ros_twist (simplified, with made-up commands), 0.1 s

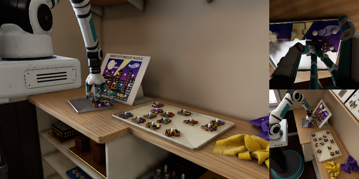R 468 392 38, 0 0 -100, -92 -39 0, 7, tips 0 -11 145, 89 -29 145, 6 9 145, -7 10 146, -89 -29 145. Base. Camera -81 -649 371, 60 77 -23, 79 -62 0

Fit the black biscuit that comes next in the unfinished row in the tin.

twist: {linear: {x: 0.001, y: 0.001, z: -0.022}, angular: {x: 0.00, y: 0.00, z: 0.00}}
gripper: {position: 0.000}
thumb: {thumb_x: 0.000, thumb_y: 0.000, thumb_z: 0.000}
index: {index_x: 0.000, index_y: 0.000, index_z: 0.000}
middle: {middle_x: 0.000, middle_y: 0.000, middle_z: 0.000}
ring: {ring_x: 0.000, ring_y: 0.000, ring_z: 0.000}
little: {little_x: 0.000, little_y: 0.000, little_z: 0.000}
cmd_vel: {linear: {x: 0.000, y: 0.000}, angular: {z: 0.00}}
